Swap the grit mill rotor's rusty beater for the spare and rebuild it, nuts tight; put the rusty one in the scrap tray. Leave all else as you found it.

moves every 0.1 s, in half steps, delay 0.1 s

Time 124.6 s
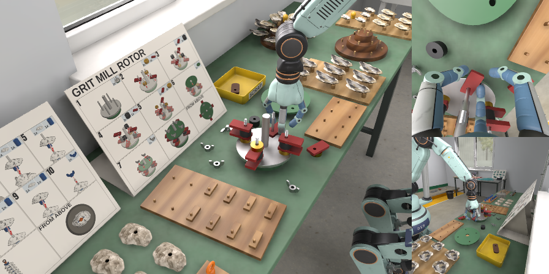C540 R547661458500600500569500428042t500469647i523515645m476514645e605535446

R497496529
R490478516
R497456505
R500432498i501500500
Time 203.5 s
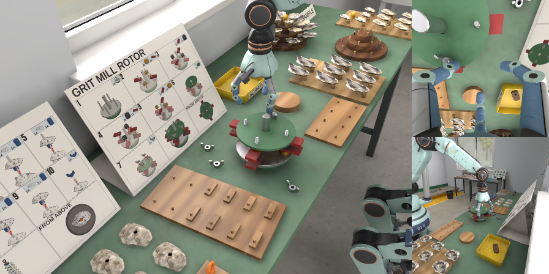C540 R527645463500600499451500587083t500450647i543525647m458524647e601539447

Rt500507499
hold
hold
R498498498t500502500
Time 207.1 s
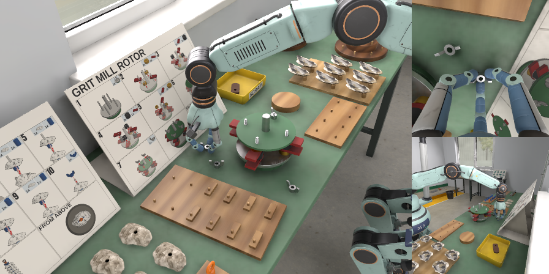C540 R491669445500600500438500579015t500485647i514508647m486508648e573578439

R500482500t500506497i496498497m506497496
R500460500t500509495i490495494m511494493
R500440502t500512495i488494493m515491492
R500424502t500510495i488494493m514491492
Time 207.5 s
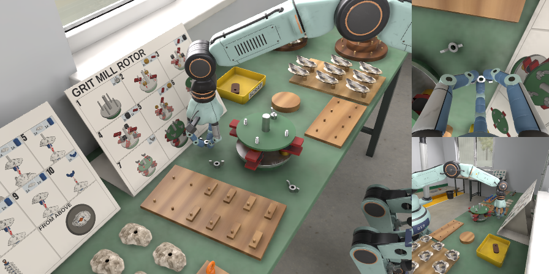C540 R491660445500600500438500578011t500489646i513507646m487508646e574575439

R500418500
R500416500i488494493
R500418500
R506420501500506500500
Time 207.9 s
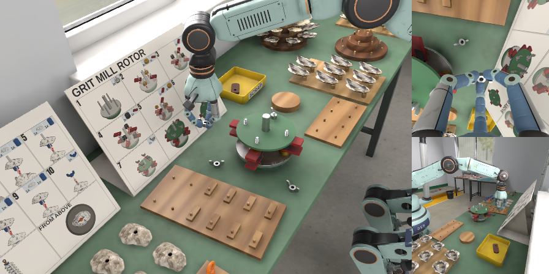C540 R491642445499600500438500579011t500489646i513507646m487507646e577568439

R534438498500526500500
R566464497500548498500
R589482497500562498500
R595498496500568500500
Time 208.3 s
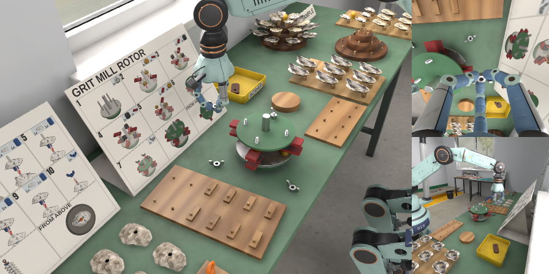C540 R506635444500600500471500596011t500489646i513507646m487507646e587551439

R583514496500560500500
R562528498498544498500
R535534500498524498500i488495494
R512530500500508498500
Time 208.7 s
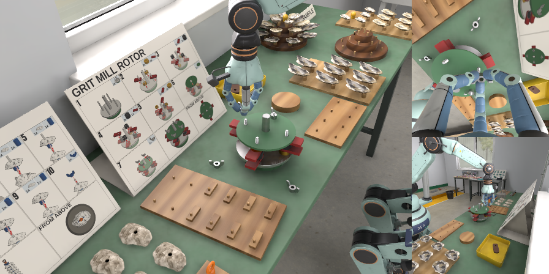C540 R517641444499600500499500600011t500489646i512507646m487507646e596541440

R502520500
hold
R500500500500500500500
hold
hold
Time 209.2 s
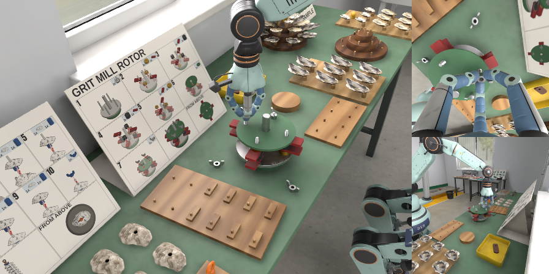C540 R517642444500600500499500600011t500489646i512507646m487507646e595542440

hold
R499502496
R499506494
R499510496
R500510500
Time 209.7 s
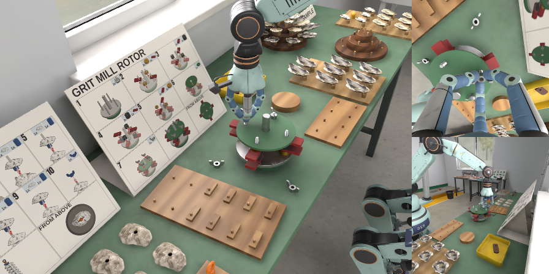C540 R517643443500600500499500600011t500489646i512507646m487507646e595543440

R500510500
R500510500
R500510500
R500508500i487496494m515493492
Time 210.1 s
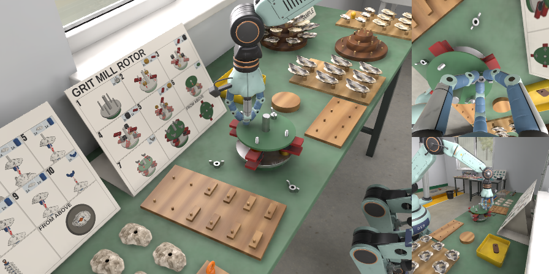C540 R517646443500600500499500600011t500489646i512507646m487507646e594543440

hold
R500502500
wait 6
Rt499506497i490497495m511494494
Rt500502499i497499498m504498498
Rt500499500i501501500m499501500
Rt500497500i503502500m497502500
Rt500495500i504503500m496503500
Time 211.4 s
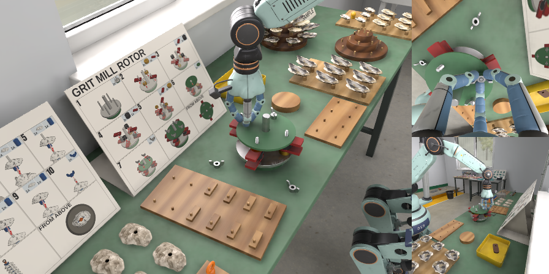C540 R517646443500600500499500600014t500487646i514507646m486508646e594544440

Rt500481500i515509500m485509500
Rt500470500i526516500m476514500
Rt500470500i525515500m476514500
Rt500480500i517510500
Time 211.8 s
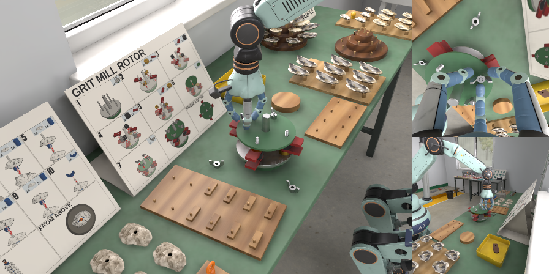C540 R517646443500600500499500600054t500465646i530518646m470517647e594544440

Ri508504500
hold
R500498502
R494496515
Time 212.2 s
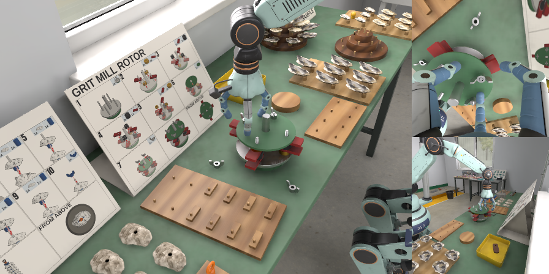C540 R517646443500600500499500600081t500451646i542524646m458524646e594543440

R487492531
R482490539
R483490541
R481494546
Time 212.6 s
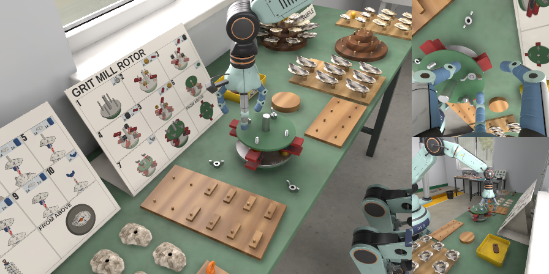C540 R514644451500600500499500600081t500451646i542524646m458524646e593546443

R484498547
R504500546
R527502540
R544500519
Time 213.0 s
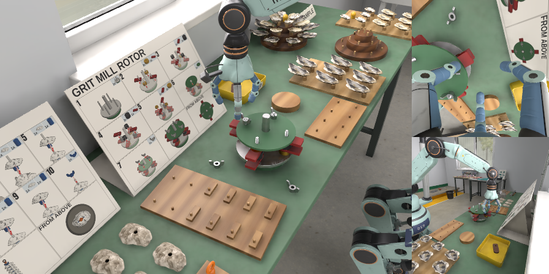C540 R514644460500600500499500600083t500449646i542524646m458524646e593546446

R550500498t500502500
R542500473t500502500
R525500453
R495500448
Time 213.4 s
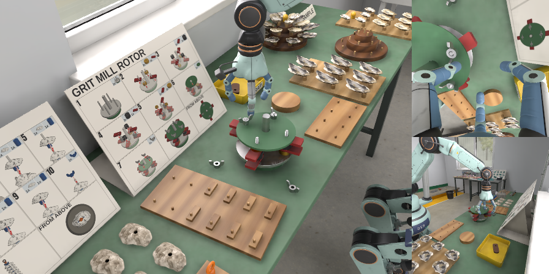C540 R522644458500600500499500600080t500453646i542524646m458524646e598540445

R470500456
R454502479t500497500
R448502505t500496500
R460500529
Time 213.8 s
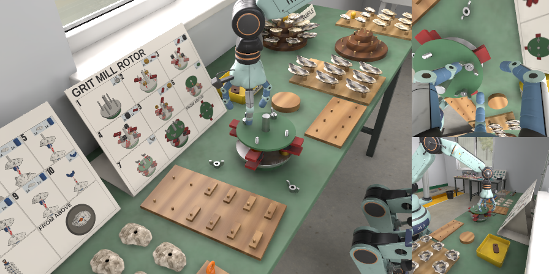C540 R514644451500600500499500600082t500451646i542524646m458524646e593546443

R479500546
R506500550
R529500542
R546500519t500504500
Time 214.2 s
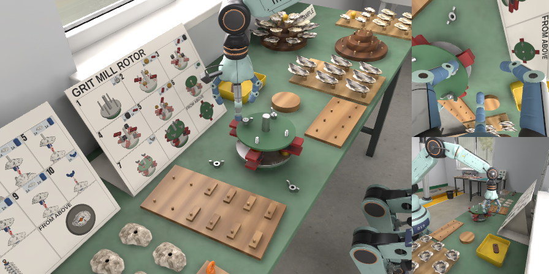C540 R514644460500600500499500600084t500447646i542524646m458524646e593546446

R552500495t500505501
R542502471t500504501
R520500452
R492500451
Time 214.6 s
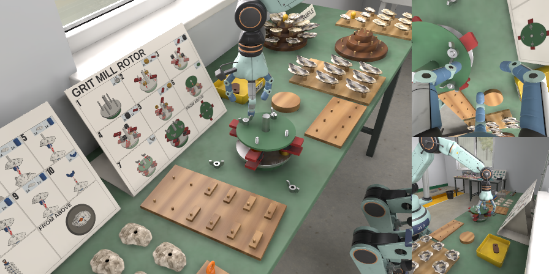C540 R522644456500600500499500600079t500455647i542524646m458524646e598540444

R469500459
R454502481t500496500
R450502506t500495500
R463502533
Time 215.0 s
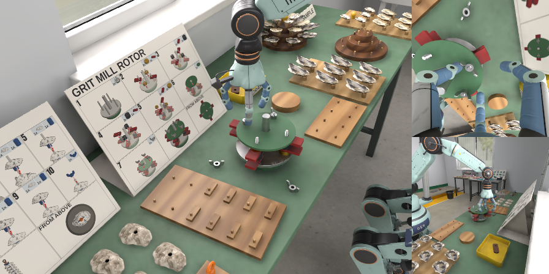C540 R515644451500600500499500600081t500452647i542524646m458524646e593546443

R482500550
R508500549t500501499
R533502539t500503499
R547500516t500504499
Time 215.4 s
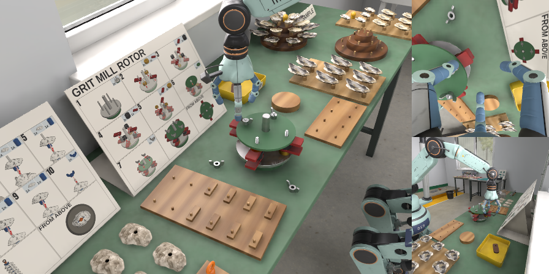C540 R515645460500600500499500600084t500447647i542524646m458524646e593546446

R552500493t500505499
R539500467t500504500
R518500450
R490500451t500499501
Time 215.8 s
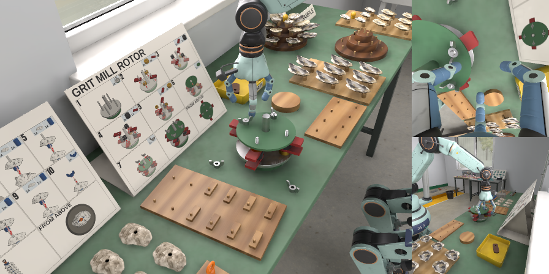C540 R522644457500600500499500600079t500454646i542524646m458524646e598540444

R467500459t500496501
R453502484t500495501
R449502510t500495500
R461502535t500496500
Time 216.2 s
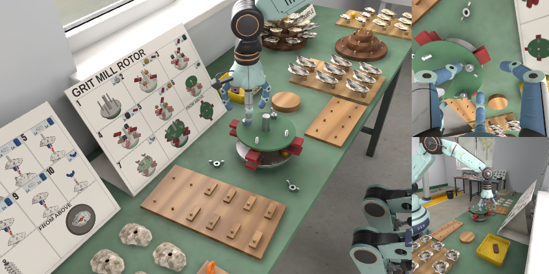C540 R514645451500600500499500600082t500451647i542524646m458524646e592546443

R484500549
R512500547
R535500537t500503500
R547500513t500505500
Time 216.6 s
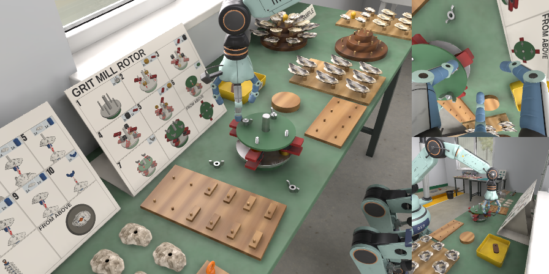C540 R514645460500600500499500600085t500446647i542524646m458524646e593546446

R549500492t500506500
R539500465
R518500450
R488500451
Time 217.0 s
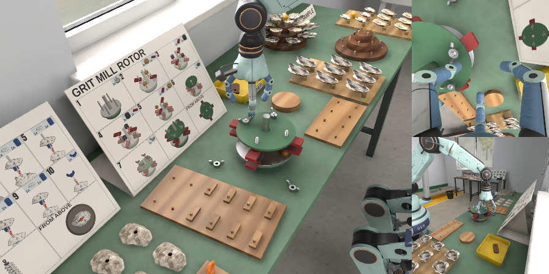C540 R522645455500600500499500600079t500455646i542524646m458524646e598541444

R465500463t500496500
R451502488t500495500
R451502512
R467502534t500497500
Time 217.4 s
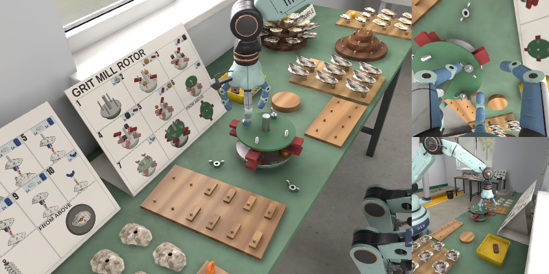C540 R514645452500600500499500600082t500450646i542524646m458524646e592546443

R489500546
R507500539
R518500525t500503500
R521500515t500504500
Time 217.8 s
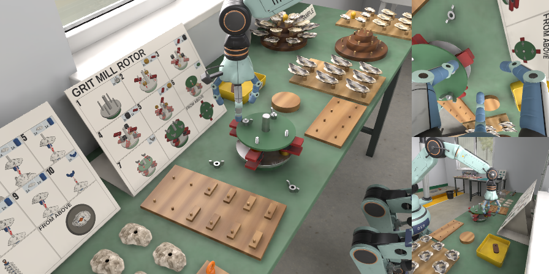C540 R514645459500600500499500600084t500447646i542524646m458524646e592547446

R520500509t500505500
R517500505
R517500503t500506500
R514500502
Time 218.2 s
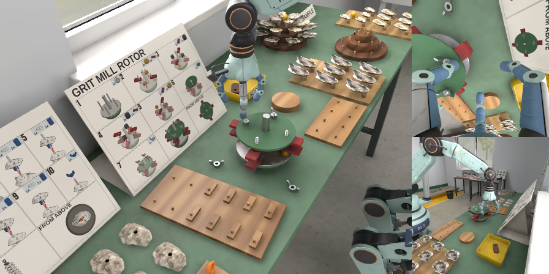C540 R516645460499600500500500600083t500448647i542524646m458524646e594545446

Rt500506500
Rt500506500
hold
hold
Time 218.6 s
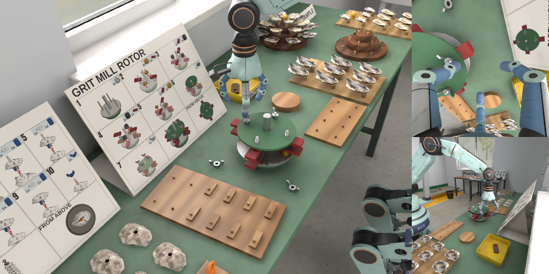C540 R517645461500600500500500600080t500453647i542524646m458524646e595545446

Rt500502500
Rt500501500
hold
Rt500501500
R508500499t500499500
R512500498
R515500495
R515500495
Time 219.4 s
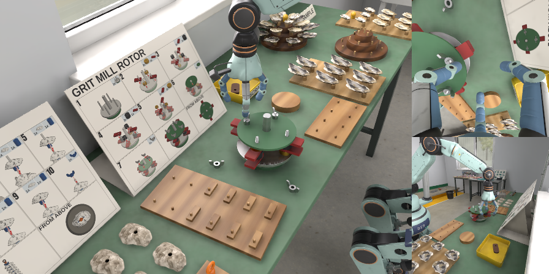C540 R518645460499600500501500600080t500454647i542524646m458524646e595544446

R513502496t500498499
Rt500496500
Rt500495500
R510500496t500494500
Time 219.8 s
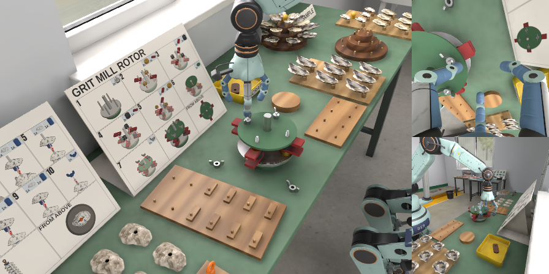C540 R518645460499600500501500600079t500455646i542524646m458524646e596543446

Rt500493500
Rt500492500
hold
Rt500491501
R507500495t500491501
R500498500t500490501
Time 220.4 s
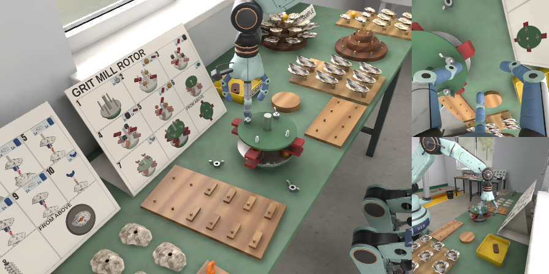C540 R518645461499600500501500600079t500454646i542524646m458524646e596543446

R494492503
R494474501t500491500
R493460493500494500500
R481454471500476500500t500503500
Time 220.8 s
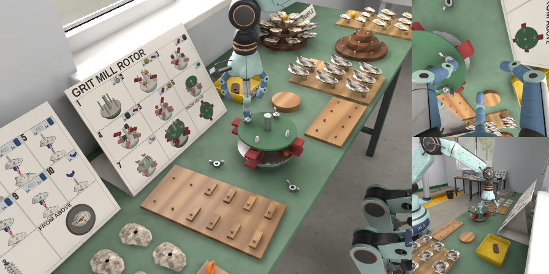C540 R517641461500600500499500600086t500444647i542524646m458524646e596543446

R466462445500456500500t500506500
R453478425500442500500t500507500
R447494415500434500500
R445500412500430500500
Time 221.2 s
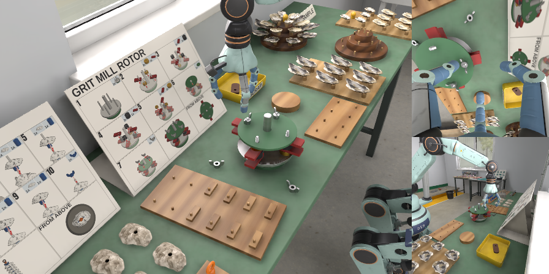C540 R509634448500600500465500594082t500450647i542524646m458524646e591547440

R445502412500432500500
R450506421498438500500
R461516436498450500500
R478538463500470500500
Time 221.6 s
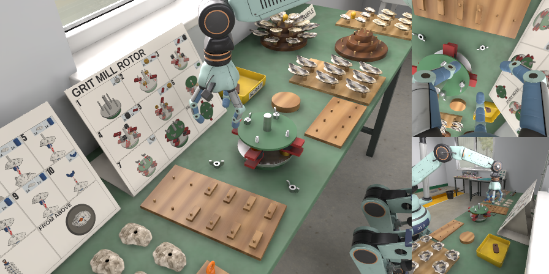C540 R498636429500600500423500564082t500451647i542524646m458524646e583557432

R492558487
R500568500
R500568502
R500568500
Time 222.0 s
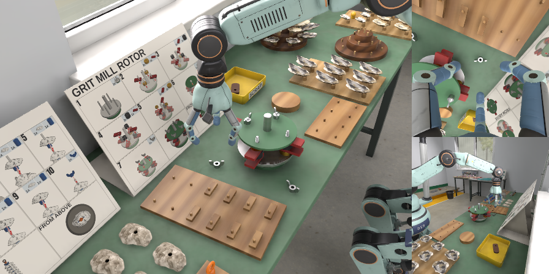C540 R497650427501600500420500560082t500451647i542524646m458524646e579562431

R500566500
R500554502
R500538502
R500520500
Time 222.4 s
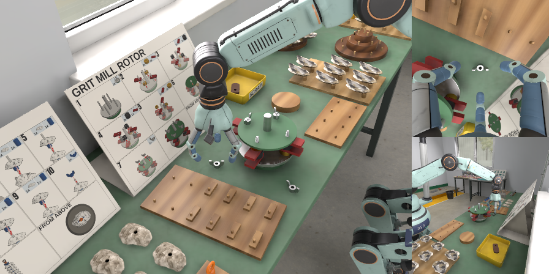C540 R496661427500600500420500560082t500451647i542524646m458524646e577567432

hold
hold
hold
hold
R500516502500498500500t500506500i495497500m505497500
